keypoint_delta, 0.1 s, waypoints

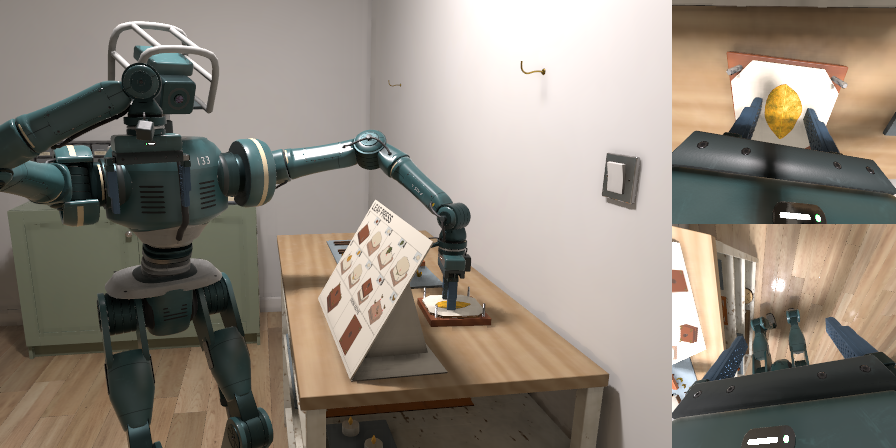R -329 182 929, 0 100 0, -85 0 -53, 110. L 278 477 1217, 0 100 0, 4 0 100, 59. Base. Camera 516, 0 23 97, 100 0 0

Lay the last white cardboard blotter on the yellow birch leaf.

R500500500 L499493502502500501501500501 B500500500
